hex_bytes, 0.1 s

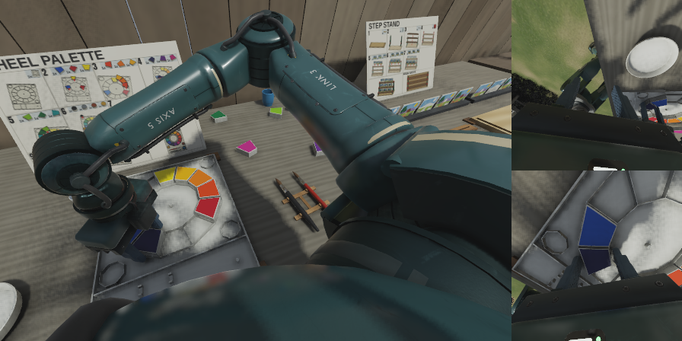R -213 360 161, 0 100 0, 13 0 99, 57. L -415 229 -86, 36 93 -12, 7 10 99, 58. Base. Head -39 46. Camera 385, 0 72 70, 100 0 0

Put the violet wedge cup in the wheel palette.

8008007F78008008007B1800800800800800800789800800800800800
